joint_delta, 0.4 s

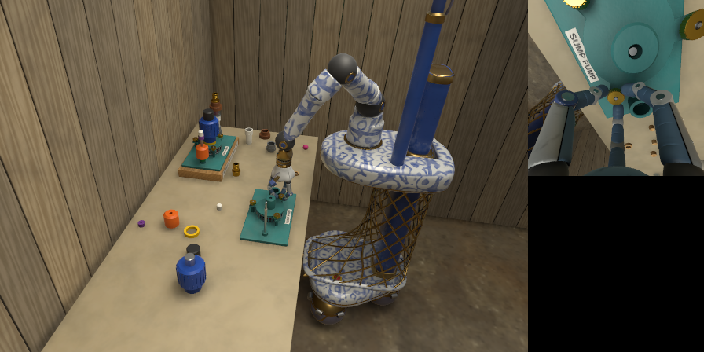R joints -61 47 -28 119 51 26 43, 371 234 70, 0 0 -100, 65 -76 0, 26, tips 0 -21 146, 19 7 146, -17 14 147. Torso joints 594. Base. Camera 293 1491 1042, 10 -81 -57, -99 -14 3

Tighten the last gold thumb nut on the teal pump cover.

R500500500500500500500506t500498500i502505500m495499499 B500500500
